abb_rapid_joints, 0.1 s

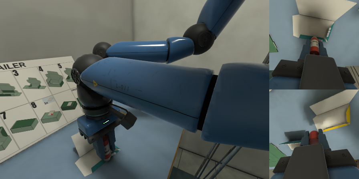R joints -35 22 67 4 -86 41, 479 89 68, 0 10 -100, -11 -99 -10, 26. L joints -1 -13 105 3 -92 -5, 355 200 43, 1 -5 -100, -11 -99 5, 24. Torso joints 746. Base. Camera 131 363 321, 55 -75 -35, -81 -59 -2
T_ROB_R: MoveAbsJ [-35.4,22.5,67.1,4.5,-86.2,41.3], vmax, fine, tool0;
T_ROB_R: g_MoveTo 26.1;
T_ROB_L: MoveAbsJ [-0.7,-12.9,105.4,2.9,-91.9,-5.5], vmax, fine, tool0;
T_ROB_L: g_MoveTo 24.3;
Set_torso [746.4];
Set_base [0.0,0.0,0.0];

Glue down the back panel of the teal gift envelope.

T_ROB_R: MoveAbsJ [-36.5,23.5,65.2,4.5,-84.9,42.4], vmax, fine, tool0;
T_ROB_R: g_MoveTo 0.0;
T_ROB_L: MoveAbsJ [1.9,-12.5,103.7,2.3,-91.2,-8.1], vmax, fine, tool0;
T_ROB_L: g_MoveTo 0.0;
Set_base [-0.1,0.1,0.0];
